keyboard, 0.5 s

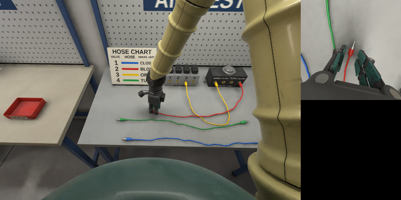R 25 633 457, 0 100 0, 30 0 96, 35. Base. Camera 1523, 0 77 63, 100 0 0

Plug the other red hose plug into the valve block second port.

> f20 w1
